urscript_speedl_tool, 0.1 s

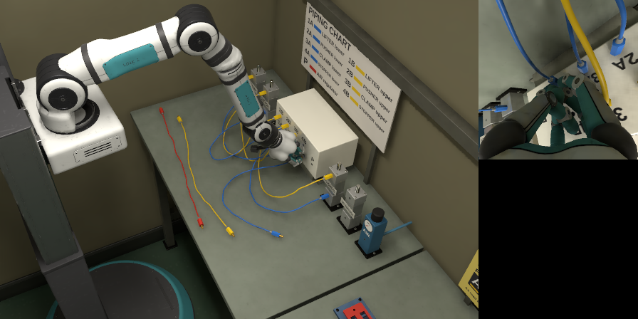R 192 1325 1259, 56 78 27, 70 -63 34, 24, tips 0 32 90, 10 -3 145, -3 -11 124, 8 -14 107, -10 -3 145. Base. Camera 1398, 0 73 68, 100 0 0

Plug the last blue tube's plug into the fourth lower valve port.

speedl(in_tool([0.000, 0.000, 0.000, 0.00, 0.00, 0.00]), a=5)
rq_move(206)
set_thumb([0.000, 0.000, 0.000])
set_index([0.100, -0.024, 0.041])
set_middle([0.000, 0.000, 0.000])
set_ring([0.000, 0.000, 0.000])
set_little([-0.101, -0.028, 0.041])
set_base([0.000, 0.000, 0.00])
